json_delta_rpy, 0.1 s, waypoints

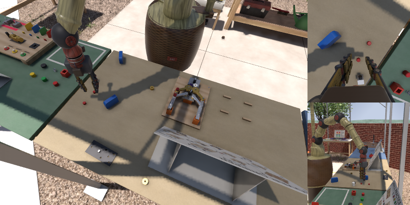R 497 -412 905, 1 0 -100, 19 -98 0, 44. Base. Camera 950 -89 1501, -55 -1 -83, -7 100 4

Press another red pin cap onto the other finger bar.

{"arm": {"position": {"x": -0.7, "y": -0.6, "z": -0.4}, "rotation": {"roll": 0.1, "pitch": 0.0, "yaw": 0.0}}, "base": {"forward": -0.3, "left": 0.0, "turn_left": 0.0}}
